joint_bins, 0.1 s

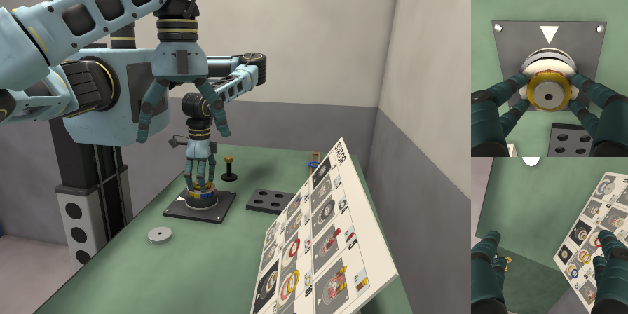R joints 109 77 -75 123 113 -115 23, 341 -305 321, 0 0 -100, 88 47 0, 112, tips 19 -66 131, 19 66 131, -19 66 131, -19 -66 131. L joints 93 15 -106 128 83 -76 23, 253 -2 78, 0 0 -100, 1 100 0, 51, tips 19 33 131, 19 -34 131, -19 -35 131, -19 33 131. Torso joints 728. Base. Camera 538 -751 451, -22 91 -35, 97 24 0

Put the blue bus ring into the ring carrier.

128 128 128 128 128 128 128 255 128 128 128 128 128 128 128 128 128 128 128 128 130 129 131 129 131 126 128 118 128 128 128 128 128 128 128 128 128 128 128 128 128 128 128 128
